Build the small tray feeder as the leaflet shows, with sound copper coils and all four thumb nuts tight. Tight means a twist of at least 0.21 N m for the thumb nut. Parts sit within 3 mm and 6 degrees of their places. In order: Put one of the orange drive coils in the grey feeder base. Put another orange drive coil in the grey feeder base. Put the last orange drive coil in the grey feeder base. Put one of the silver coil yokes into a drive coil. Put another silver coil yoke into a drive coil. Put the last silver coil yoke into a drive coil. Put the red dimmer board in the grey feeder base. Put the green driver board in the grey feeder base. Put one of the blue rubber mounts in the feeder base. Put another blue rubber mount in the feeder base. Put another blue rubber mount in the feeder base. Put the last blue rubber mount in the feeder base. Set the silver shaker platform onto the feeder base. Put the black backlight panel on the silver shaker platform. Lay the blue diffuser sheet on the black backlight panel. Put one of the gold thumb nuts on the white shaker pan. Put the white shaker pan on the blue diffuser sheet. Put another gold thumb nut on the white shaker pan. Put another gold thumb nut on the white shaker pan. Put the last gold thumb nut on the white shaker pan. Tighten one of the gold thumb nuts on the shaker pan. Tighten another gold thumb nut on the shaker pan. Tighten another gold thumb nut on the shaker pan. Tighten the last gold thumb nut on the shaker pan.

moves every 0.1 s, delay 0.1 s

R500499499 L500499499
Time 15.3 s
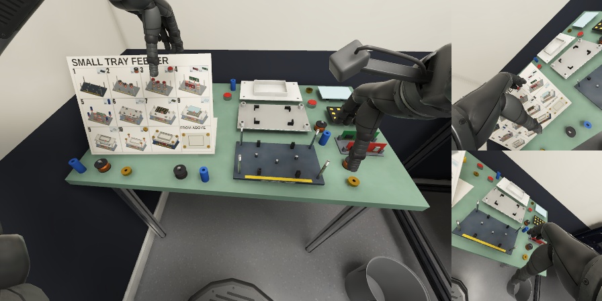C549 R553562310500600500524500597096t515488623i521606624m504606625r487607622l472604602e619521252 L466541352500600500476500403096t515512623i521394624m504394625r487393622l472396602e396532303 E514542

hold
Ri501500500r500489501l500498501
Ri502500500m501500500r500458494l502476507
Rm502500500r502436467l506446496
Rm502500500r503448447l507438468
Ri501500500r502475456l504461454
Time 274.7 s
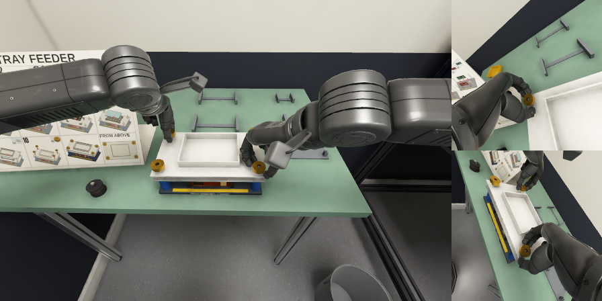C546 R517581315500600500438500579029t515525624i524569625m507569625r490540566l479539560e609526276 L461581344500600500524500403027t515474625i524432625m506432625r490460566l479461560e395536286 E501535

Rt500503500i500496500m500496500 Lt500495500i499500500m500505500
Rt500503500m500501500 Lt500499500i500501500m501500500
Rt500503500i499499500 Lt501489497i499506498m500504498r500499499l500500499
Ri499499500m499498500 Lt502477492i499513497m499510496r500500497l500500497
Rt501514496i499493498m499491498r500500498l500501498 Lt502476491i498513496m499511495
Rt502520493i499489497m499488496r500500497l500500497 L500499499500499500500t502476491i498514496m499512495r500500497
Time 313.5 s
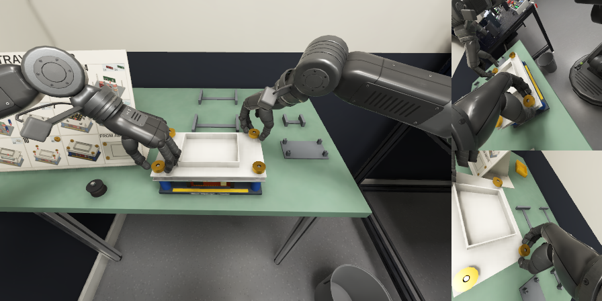C546 R518580344502600500423502564032t514524624i524571626m506570625r490540561l478540554e602544288 L461580316499600500401499485032t515477624i524430625m506430625r490460562l479460556e377539267 E501535

R500498501500453501500r500500502l501499504e486523511 L501499499500453499500r500500502l500500502
R500498500500454501500r500500502 L501498498500454499500r500500502l500500502
R500499499500455501500r500500502 L501498498501455499500r500500502
R500499499500463501500r500500502l500500501 L501498499501463500500r500500502e505484501
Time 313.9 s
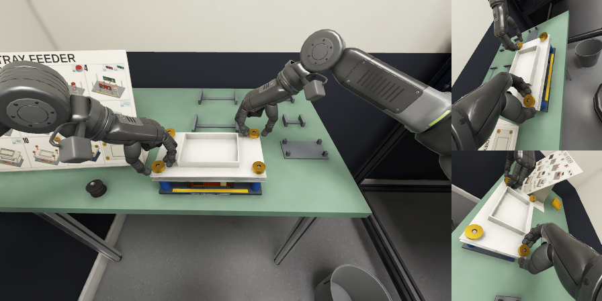C546 R518580344501600500400501504031t514524624i523570626m506570625r490540564l479539558e594551293 L461580316500600500431500428032t515477624i524430625m506430625r490460564l478460558e374535262 E501535

R500499499500479500500r500500502l500500501 L501498499501480500500
L501498499500494500500l501501501
hold
hold
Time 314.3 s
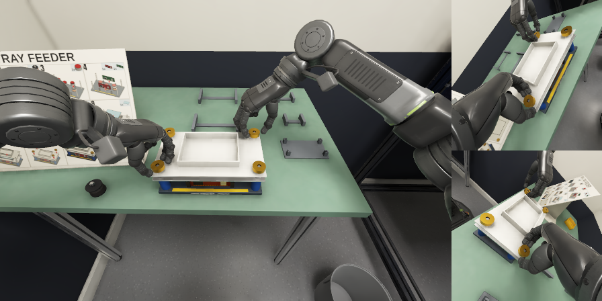C546 R518580344500600500401500486031t514524624i523570626m506570625r490540566l479539559e590551295 L461580315500600500445500417032t515477624i524430625m506430625r490460566l479461559e375531262 E501535

hold
hold
L500500499
R501500500
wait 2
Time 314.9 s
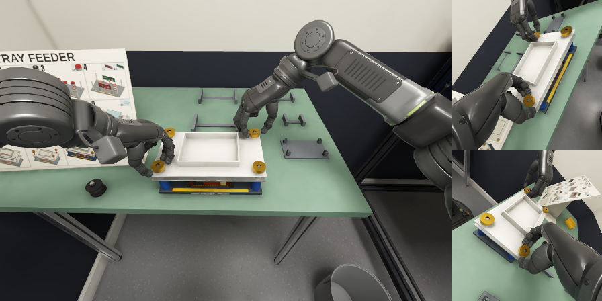C546 R518580344501600500401501486031t514524624i523570626m506570625r490540566l479539559e590551295 L461580315500600500445500417032t515477624i524430625m506430625r490460566l479461559e375532262 E501535

hold
R500500498 L500500500
R500502499t501502501i500496500m501498501 L500502500t500498500i500503500m500502500
Rt501504501i500494500m501496501 Lt500495500i500505500m500505500
Rt500505500i500494500m500496500 Li500505500
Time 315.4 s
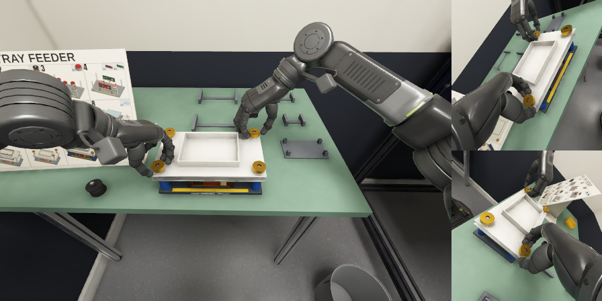C546 R518581344501600500401501486028t515525625i524568626m507568626r490540566l479539559e590552295 L461581316500600500444500417028t516475624i524432625m506432625r490460566l479461559e375532262 E501535

Rt500506500i500499500m500494500 Lt499496500i500505500m500505500
Rt500506499m500494499 Lt499499500i499500500m500499500
Rt500502499i500496499m500499499 Lt501489497i499506498m500505498r500499499l500500499
Rt501513496i499489497m500494497r500500499l500500499 Lt502476492i498512496m499511495r500500497l500500497
Rt502524491i498484495m499488494r500500497l501500497 Lt504468487i498518494m499516493
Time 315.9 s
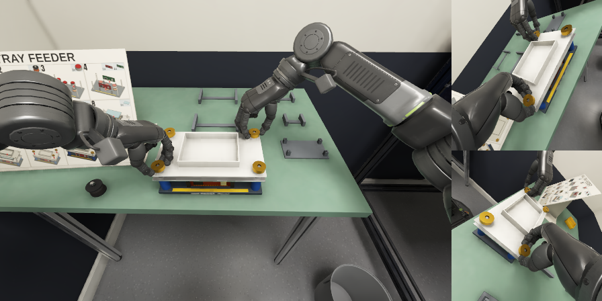C546 R518581345501600500401501486023t515528625i524567626m506566626r490540566l479539559e590552295 L461581316500600500444500417023t515472624i524434625m506434625r490460565l479461559e375532262 E501535

R501499498500503500500t502525491i498484495 L500499499500503500500r500500497
R501499498500518500500t503525491r500500497 L500498499500517500500t503469487i497518494m500515494r500500497l501499498
R501499498500534500500t504527490i498483495m500488495r500500497l501501497 L500498499500533500500l501499498
R501499498501542500500t506529489m500487495e527491484 L501499499500542500500i497518494r500500497l501499498
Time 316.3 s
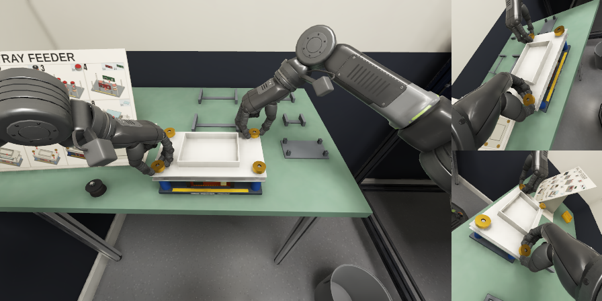C546 R518581344501600499401501510019t511530624i525564625m506565625r490540562l479539556e595552292 L460581316500600500427500432020t519470624i523434625m505436624r490460561l479460555e374535261 E501535

R501499499501544500500t509532487i496483494m499485494r500500497 L502499498500545500500t498470488r500500497l500500498e503518512
R502499499501546500500t513532486m499484493r500501497l500500498 L501499498500547500500
R502499500501548500500t515532487l500500498 L501499499500548500500t493471488r500499498l500500498
R502498501501537501500t518531487m499482493r500501498 L501499498500537500500
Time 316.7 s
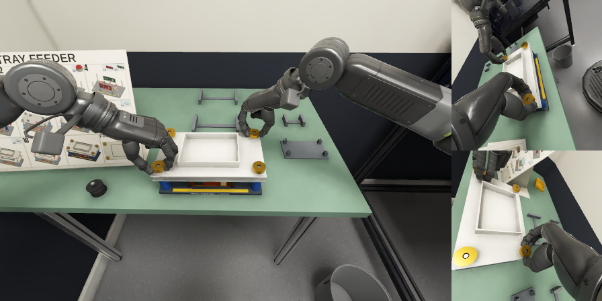C546 R518581344500600500426501567017t504532623i525562625m508566625r490540558l479540553e602546288 L461581316500600500401500490017t526468623i523434625m505438624r490460558l479460553e377541268 E501535

R502498501501519500500t520531487m497481492r500501498l500501499 L501498498500519500500t488473488i498519493m500512495l500499498
Rt523532487l500501499 Lt486473488r499499499
Rt523531486i496484494m499485493r499501499 L500498497
Lt484472487r500499499
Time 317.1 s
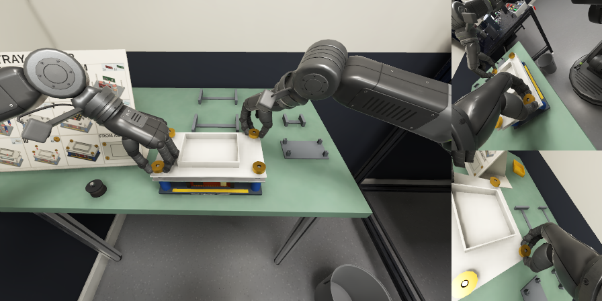C546 R518581344500600500438500578016t505532623i526563625m505563624r490541557l479541552e602545288 L461581316500600500400500505017t526468623i522434625m505438624r490459557l478459551e378542270 E501535

R501498499t515523492i496487496m500491496r500501499 Lt491480493i499513496m501508497
Rt504507499i498496499m499497499r501500500 Lt496494498i500504499m500502499
R500498499500502500500t499499500i499500500m499500500 Lt500501500i500499500m500499500r500501500
Rt499498500i499501500m500501500 Lt500501500i500499500m500499500
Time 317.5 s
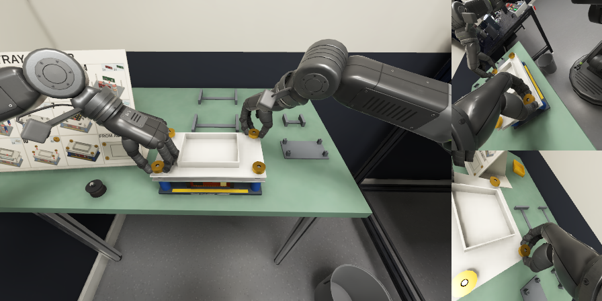C546 R518581344500600500438500578018t505531623i526564625m505564625r491542557l479541552e602545288 L461581316500600500400500505019t527469623i522433626m504437625r490458557l478459551e378542270 E501535

Rt500498500i499502500m500502500 Lt500502500i500498500m500498500
Rt501498500i500502500m500502500 Lt500502500i500498500m500498500
Rt503493500i500505499m500506500r499499502l500499502 Lt497506500i500496500m501495500r500500502l500501501
Rt507493501i499506499r499499504l500499503 Lt493506501i501497500m501494500r500500504l501503503
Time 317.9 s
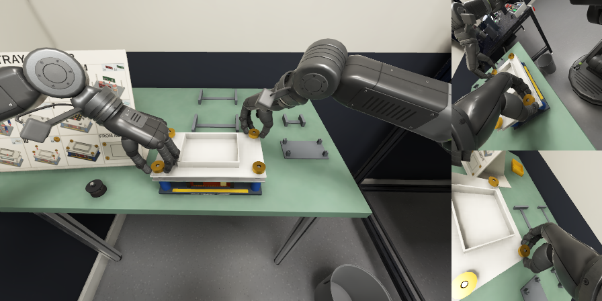C546 R518581344500600500439500579025t505528623i526568625m505567625r491541557l479541552e602544288 L461581316500600500400500506025t527472623i522430626m504434625r490459557l478459551e378542271 E501535

Rt508495501i498504500m501503500 Lt491505501i501499500m502494500r500501503l500502505
Rt507498501i498500500m501501500r500500506l500499505 Lt492502501i501501500r500500506
R501499498500495500500 L501499499500496500500t495501500m502495501l500500503
R501499498500478500500t502500500r500500504l501500504 L501500499500479501500t497500500r500500504e493494489
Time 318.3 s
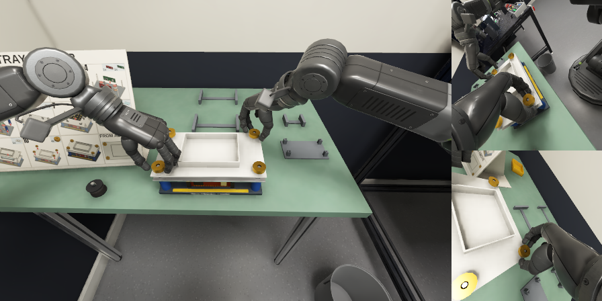C546 R518581344500600500437500578033t514522624i524571625m506570625r490540563l478539557e602545288 L460581316500600500400500504032t517477625i524429626m506431624r490460563l478461556e378542270 E501535

R502499499500462500500r500500502 L501500499500462501500m501495501l501500502
R501499500500455500500 L502499498500454500500m500496501r500500502
R501499500500454500500r500500501l500500501 L502499498500454500500l500500502
R500500500500454500500t501500500e477508514 L501499499500455500500m499502500e498486492
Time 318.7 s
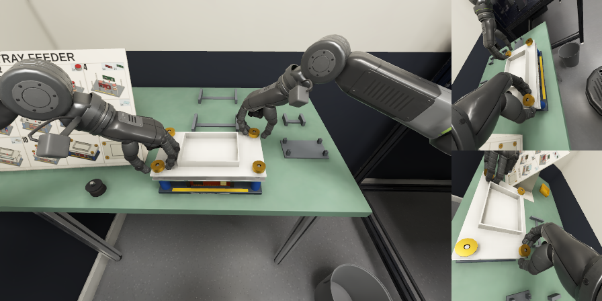C546 R518581344501600500407501537033t514523624i524570625m506570625r490540565l479539559e600549289 L460581316499600500411499455034t516477624i524430625m507426625r490460565l479461558e375539264 E501535

R500500500500455500500 L501499499501456500500m499503500
R500499499500470500500 L501499499501469500500i500499500m499503500l500500501
R501499499500487500500
L500498499500497500500
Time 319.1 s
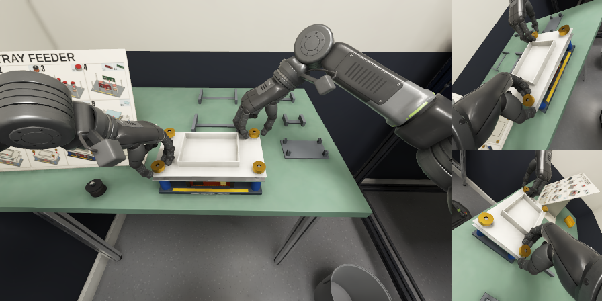C546 R518581344500600500401500486033t515523624i524570625m506570625r490540566l479539560e590551295 L461581315500600500445500417032t516477624i524430625m506429625r490460566l478461559e375534263 E501535

Rt500501500m500499500 Lt499498500i500501500m500502500
Rt500504500i500497500m500496500 Lt499495500i500505500m500505500
hold
Rt500504500i500497500m501496500 L501499500t500495500i500505500m500505500
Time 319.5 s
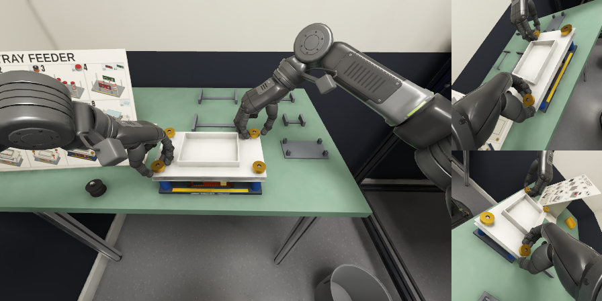C546 R518581344501600500401500486028t515525624i524568625m506568625r490540566l479539560e590551295 L461581315500600500445500417025t515473624i524433626m506433625r490460566l478461560e375534262 E501535

Rt500503500i500496500m500501500 Lt500495500i500501500m500505500
Rt500503500m500501500 Lt501490497i499505498m500504498r500500499l501500499
R501499499t500503500i500501500 Lt502477492i498511496m500509495r500500497l501499498
Rt500506499i499497499m500496499l500500499 Lt504467486i498517495m499515493l501500497
Rt501513496i499493498m500492497r500500497l500500497 Li498516495r500500497l501500497
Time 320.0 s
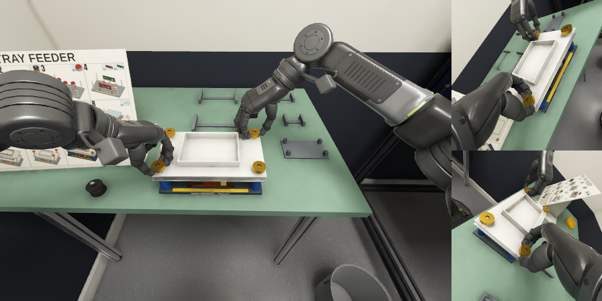C546 R518581344501600500401501486025t515528624i524567625m506568625r490540566l479539560e590551295 L461581316500600500445500417022t514471624i523434625m506435625r490460565l479461559e375534263 E501535

Rt501513496i499492498l501500497 Lt505468487i498517495r500500497l500500497
R500499499500501501500t501516495i499491498m500492497r500500497 L501499499500501500500m500514494
R501499499500514500500t502519494i498490497m500490497r500500497l501501498 L501499499500514500500r500500497l500500498
R501498499500531500500t502521493i498490497l500500498 L501499499500531500500t505468486r499500497l500499498
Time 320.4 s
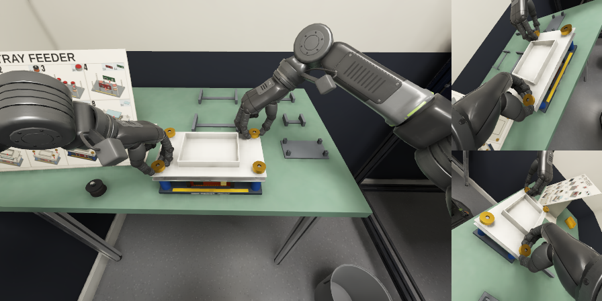C546 R518581344500600500401500489022t515529624i524566625m506566625r490540563l479539557e592551294 L461581316500600500442500418020t514470624i524435625m505436625r491460561l479461555e375535262 E501535

R501498499501541500500r500500497l500500498e526491485 L501499499500541500500
R501498500501544500500t506524491i498489496m499487495r500500497l500500498 L501499498500544500500t501468486i497518493r500499497l500499498e503516510
R501498500501546500500t509528489i497486496m499486495l500501498 L502499497500546500500t497469487i498520493m501511495r500499498l500499498
R500498498501547501500t510529488i498484495m499487494r500501497l500501498 L502499497499548500500t493470487m501510495
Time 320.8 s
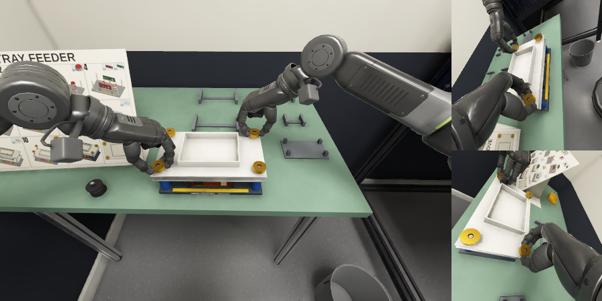C546 R518581344501600500410501544019t510531623i524565625m506564624r490540559l479540554e601547288 L460581316500600500408500462017t524469624i523433626m504440624r490459558l478460552e375541265 E501535

R501498498501540501500t513528488l500501498 L503499496499541500500
R501498498500523501500t516528488m499489495 L503499494499524500500t486472487i497521492m501507496r500499499l500499499
Rr499501499l500501499 Lt483472487m501504497
Rt517527489i495484494m500494498l500501499
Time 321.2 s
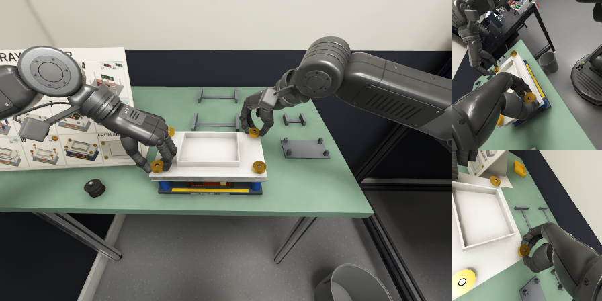C547 R519581344500600500439500579013t508534622i525565625m506558622r490541557l478541552e602543286 L460580316501600500400501504014t529467623i524433625m505443623r490458557l478459551e378543269 E501535

Rt516526489i496483494m500497499 Lt480471487m501503498r499498499
Rt514521492i497486495r500501499 Lt484476490i498517495r500499500
R497498495t505508498i500494499m500499500 Lt494491498i499507499m501501500
Rt499500500i501500500m500500499r500499500 Lt501500500i500499500m500500499r500501500
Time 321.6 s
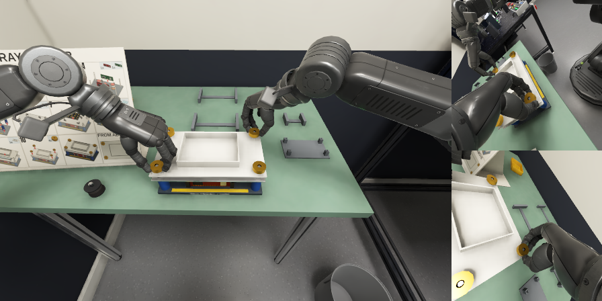C547 R519580344500600500439500579013t509534622i524565625m505559622r490542556l478542551e602543286 L460580316500600500400500504015t528467623i524433625m504443623r490457556l478458551e378542269 E501535

Rt500499500i501501500m500501500r500499501l500500501 Lt500501500m500499500r500501500
Rt501498500i500502500m500502500 Lt499502500i500498500m500498500
Rt502498500i500502500m500502500 Lt499502500i500498500m500497500
Rt502494500i500505500m500505500r500500501l500499501 Lt497506500i500495500m501492500r500500501l500501501
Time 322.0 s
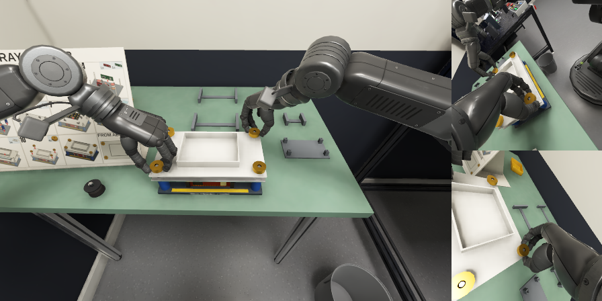C547 R518580344500600500439500579018t506531622i525568625m505561623r490541557l478542552e602543286 L460580316500600500400500505018t530470623i524431626m504443623r490458556l478458551e378542269 E501535

Rt506492501i499504500m500508501r500498503l500500501 Lt491507501i500494500m501487501r500500503l500502504
Rt509492502i499502500m501509502r500499506l501498503 Lt489506501i500494500m503485502r500501503l501503504
Ri499499500m501508502l501499503 Lt490503501i500499500m503489502r500501507l501501505
R500500500500498500500t503499501m501502501r500500503l501498505e499498500 L501500500500498500500i500503500r500501505
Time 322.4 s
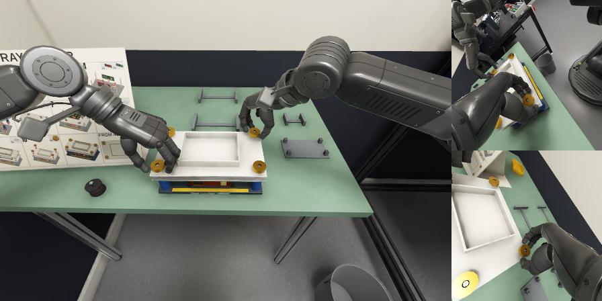C546 R518580344500600500439500579031t512524623i525572625m506569624r490540560l478541553e602543287 L461580315500600500400500506032t522476624i524425626m505433624r490458559l478460554e378543270 E501535

R501500501500482500500m500499501r500500502 L501500501500483501500t496500500i500505500m502493502l500500502
R501499500500464500500r500500502l501499504 L501500500500465501500r500500502l500500502
R502500500500455500500r500500502l500500502 L502500499500454501500r500500502e487491479
R501499500500453500500r500500502 L502499499500453500500
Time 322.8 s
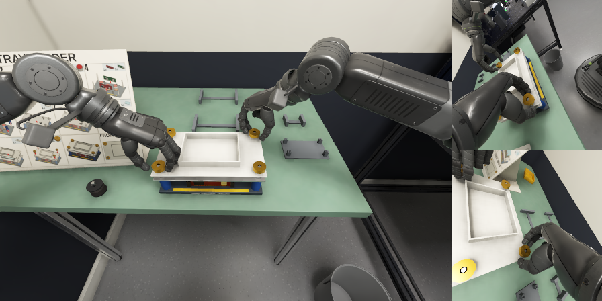C546 R518581344501600500421501562033t515523624i524570625m506571625r490540564l479539558e602545288 L460581316500600500402500482034t516477624i524429625m507428625r490459564l478461557e376542267 E501535

R501499500500453500500 L501499499500453500500r500500502l501500502
R500499499500454500500 L501499498500454500500m499501500e503485499
R500499499500466501500 L501499498501466500500m499502500
L501499499501484500500m499503500
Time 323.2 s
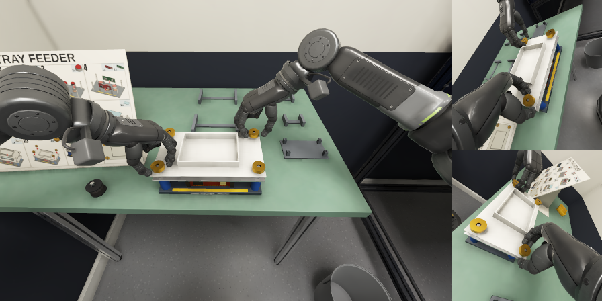C546 R518581345501600500400501500033t515523624i524570625m506570625r490540566l478539559e593551294 L461581316500600500434499425035t515477624i524429625m508424626r490459566l479461559e374537263 E501535

R501499499500496500500 L501499499500496500500m499503500
Rt500501500m500499500 Li500501500
Rt500505500i500496500m500495500 L500499499t500496500i500505500m500506500
Li500505500m500506500
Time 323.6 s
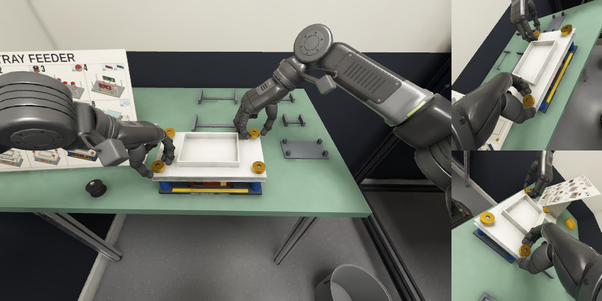C546 R518581344500600500401500486032t515523624i524570625m506570625r490540566l478539559e590551295 L461581316500600500445500417033t515477624i524430625m506428626r490459566l479461560e375536263 E501535

Rt500505500i500496500m500495500 Lt500496500i500505500m500506499
Rt500504500i499495500m500499500 Lt500496500i500506500m500506500
Rt500499500 Lt500501500i500501500m500506500
Rt500503499i499499500m500497499 Lt500493498i499505498m500504498r500500499
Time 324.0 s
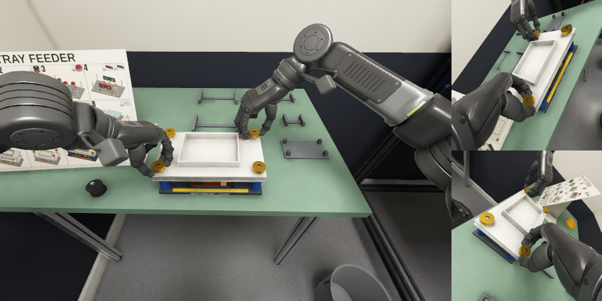C546 R518581344500600500401500486025t515526625i524566626m506567626r490540566l478539559e590551295 L461581316500600500445500417025t515474625i524434626m506435626r490459566l479461560e375536263 E501535

Rt501516496i499494498m500491497r500501498l501500499 Lt501479493i498510496m500508495r500500497l500500498
Rt503528490i498488496m500486494r500500497l501500497 Lt503468488i498516495m499514493
Rt502524492i499489496m500488495 Lt503472490i498514496m499513495r500500497l501500497
R501499499500501500500t502524492i498488497m499487495r500500497 Lm499513495r500500497l501500497
R501498499500513500500i498488496m499486494r500500497l501500498 L501499499500513500500i498515495
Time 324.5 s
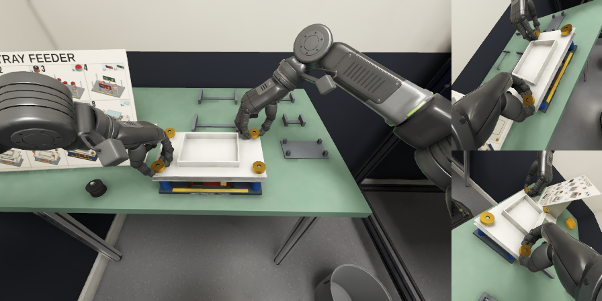C546 R518581344500600500401500486021t516529624i524565625m507565625r490540563l479539557e590551295 L461581316500600500445500417021t516471624i524436625m506436625r490460563l479461557e375536263 E501535

R501499499501530499500t502525491l501501498e522493488 L500499499500530500500t502472489m500513494r500500497l500500498
R501499499501542499500t503527490i498487496m499485494r500500497l500501498 L500499499500541500500r500500497l500500498
R502499500501546500500t506530488i498486495m499483493l500500498 L501499498500545500500t501469488i497518494m500513494l500500498e504515510
R502499501501547501500t510532487i497486495m499482492r500501497l500500498 L502499498499548500500t500471488i497520493r499499497l500499498
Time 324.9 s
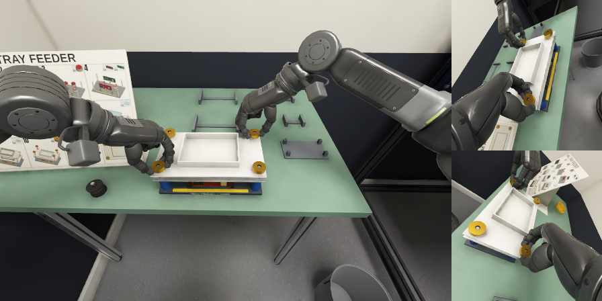C546 R518581344501600500402501520020t510530624i524563625m506566625r490540560l479540555e598549291 L460581316500600500420500440019t518470623i524434626m506437624r491460560l479461555e374539262 E501535

R502498501501547501500t514531487l500501498 L503499497499548500500t497472488i498522492l500499498
R501498499501541501500t515531487i496485495m499484493r500501498l500501498 L503499495499542500500t492472488m500509495
R501498498501524500500t517530487r500501498 L502499494500525500500t489473489i498523492m501506497r500499498l500499499
Rt519529487i496484494m500488495l500501499 Lt486473488l500499499
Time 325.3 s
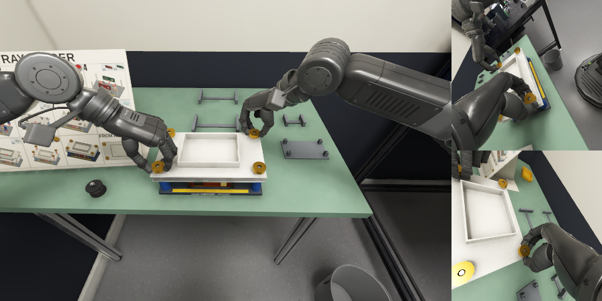C546 R518581344500600500436500577014t505533622i525564625m505560624r490541557l479541552e602543287 L460581316500600500400500502015t528468623i524433626m504443623r490459557l479459552e378544270 E501535

Ri497482493m500492496r499501499 Lt484473488m501503498r500499499
Rt517528488i497481493m500494498r499502499
Rt514524490i497483494m500495498r500501500 Lt488476490i498519494r500499500
Rt506510497i498493498m500498499 Lt494490497i499508498m501501499
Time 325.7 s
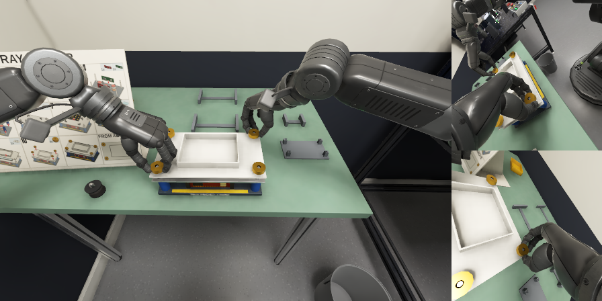C546 R519581345500600501439499579012t509534622i525565625m505557623r490542556l478542551e602542286 L460581316500600500400500505015t527468623i524433626m504443623r490458556l478459551e378544270 E501535

Rt499500500i499500500m500501500r501499500 Lt500501500i500499500m501500500r500501500
Rt500499500i500501500m500501500r500499500 Lm500499500r500501500
Rt501498500i500502500m500502500 Lt499502500i500498500m500498500
Rt502498500i500502500m500502500 Lt499502500i500498500m500497500
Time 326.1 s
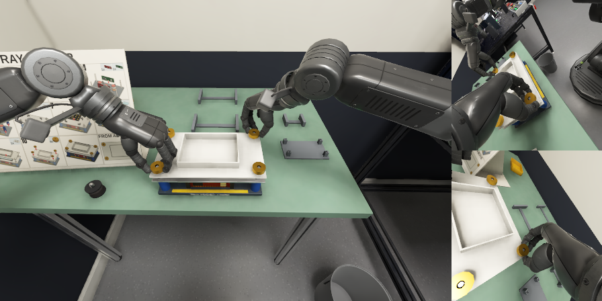C546 R518581344500600501439499579015t507532623i524566625m505559623r491542556l478542551e602542286 L460581316500600501400500505017t529469623i524431626m504443623r490459556l478459551e378544270 E501535

R498498496t502495500i500504500m500505500r500500501 Lt498505500i500496500m500493500l500500501
Rt506492501i500505500m501509501r500499502l500500503 Lt493506501i500495500m501487501r500502503
Rt508492501i499503500m501511501r500499506l500498505 Lt491505501m501485501r500501506l501502505
Rt508494502i499500500m502508502r500499505l500499503 L502499496t491503501i500499499m504488501r500501505l500501503
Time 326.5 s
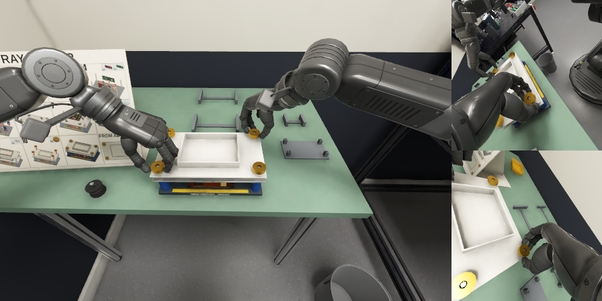C546 R518581344500600501439500579026t508527623i525570625m505564624r490541557l478542552e602542287 L460581316500600500400500506027t526474623i524428626m503436624r490459557l478459552e378544270 E501535

R500500500500499500500t503498501m501503501l501498505e500499500 L501499500500499500500t494501501i500503500m502493502r500500503l501503504
R501501500499485500500t501501501m500499501r500500502e501504500 L502500501499485500500t496501500m503494502r500500502l501502503
R501500500499467500500r500500502 L502500500500467501500r500500502
R502499500500456500500m500499500r500500502l500500502 L502500499500456501500r500500502
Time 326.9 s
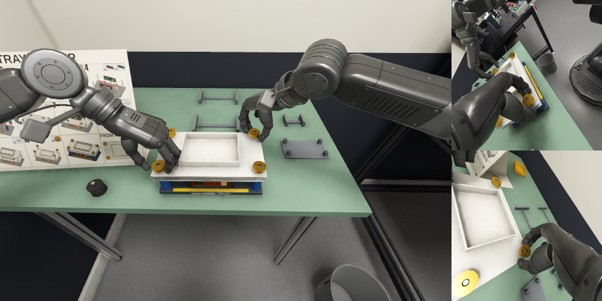C546 R518581344501600500428501570034t515522625i524570625m506571625r490540563l479539558e602544288 L460581316500600500400500492033t516477624i524429626m507429625r490460563l479462557e377543268 E501535

R501499499500454500500r500500502 L502499498500454500500t499500500m500496501r500500502l500499501e490489482
R501499499500454500500r500500502 L501499498500454500500m500498501r500500502
R501499499500453501500 L501499499500453500500m499500501l500499501
R500499499500463501500 L500499499501463500500m499501501l500500501
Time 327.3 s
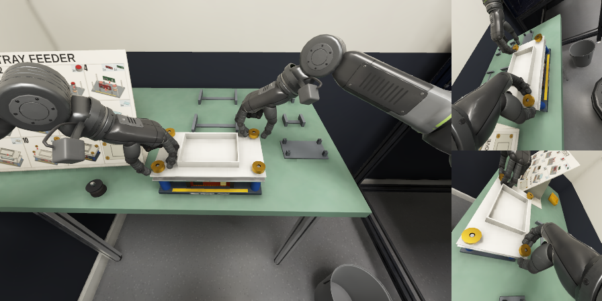C546 R518581344501600500401501511032t515523625i524570625m506570625r490540565l479539560e594550293 L461581316500600500426500433035t515477624i524429626m508425626r490460565l479461558e374539263 E501535

R500499499500481500500 L500499500501481500500m499502500l500500501
Lm499502500
Lm500503500
Rt500506500i500495500m500495500 L501499498t500496500i500506499m500506499
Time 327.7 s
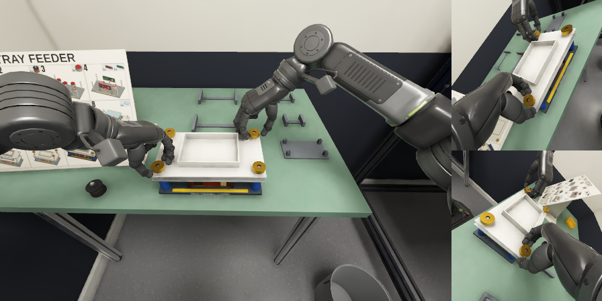C546 R518581344500600500401500486032t515523625i524570625m506570625r490540566l479539560e591551295 L461581316500600500445500417034t515477624i524429626m506427626r490460566l479461559e375538263 E501535

Li500506500m500507499
Rt500506500i500495500m500495500 L501499499t500496500i500506500m500506499
Rt500505500i500495500m500500499 Lt500497500i499500500m500505500
Rt500507498i500497499m500496499 Lt500501500m500502500
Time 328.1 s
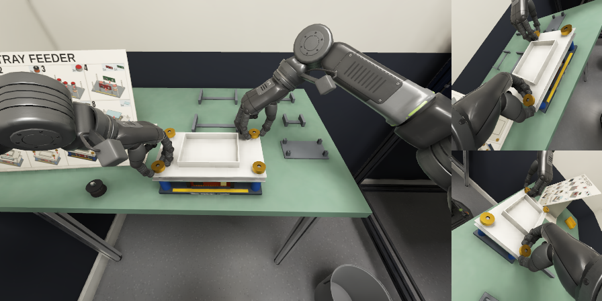C546 R518581344501600500401501487023t516528625i524566626m506568625r490540566l479539560e591551295 L461581316500600500444500417025t515474624i524434626m507434626r490460566l479461559e375538264 E501535

Rt501519493i499491497m499490496r500500498l500500498 Lt501489497i499507498m499505498r500499499l500500499
Rt503529488i498486495m499485494r500500497l501500497 Lt502477492i499514496m499510495r500500497l501500497
Rt502523492i498489497m499488496 Lt502477492
R500498499501510500500m500487495r500500497l501501497e508496496 L500499499500510500500t501478493m500510496r500500497
R500498499501527500500r500500497 L500499499500527500500t501478493m500510496r500500497l501500497
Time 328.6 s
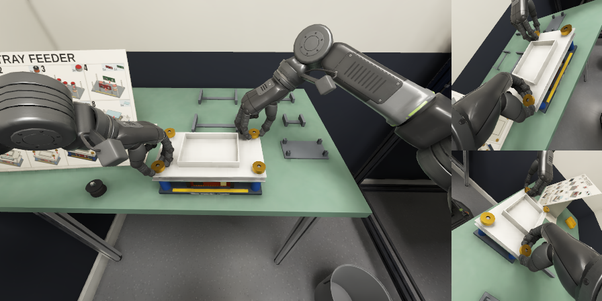C546 R518581344501600500401501488020t516530624i524565625m506566625r491540563l479539557e592550294 L461581316500600500443500418021t516471624i524436625m506435625r490460563l479461557e374538263 E501535

R501499500500541500500t503526490i498488496m500486495l500500498 L500499499500541500500t501473490i497515495m500512495
R501499500500546501500t506529488i498487495m499484493r499500497l500500498e524486485 L501499499500546500500t500470488i497517494m500513494r500500497e504507506
R501499501501547500500t510532486i497487495m498481492l500500498 L502499498499547500500t498470488i497520494r500500497l500500498
R501498501501548500500t513532486r500501497l500501498 L502499497499548500500i498521493m500510495
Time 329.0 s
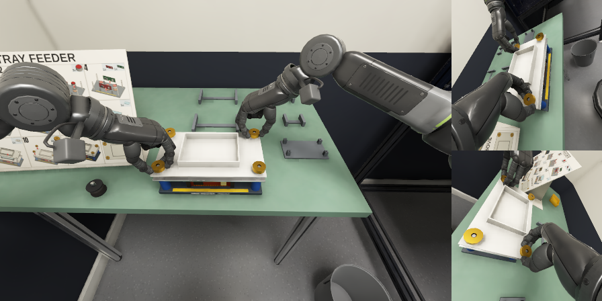C546 R518581343501600499409501541018t507531623i525561624m507567625r490540559l479540554e601545288 L460581317500600501409500460019t520470623i523433626m506439624r491460560l480461554e375541265 E501535

R502498503501543500500t518532487r500501498l500501498 L502499495499543500500t495472488i498522492m500508496r499499498l500499498
R501498500501526501500i497486495m499484493 L502499495500526500500t492472488i497523492
Rt520531487i497484495m500487495r500501499l500501498 L502499494500511500500t488473488m501506497l500499499
hold
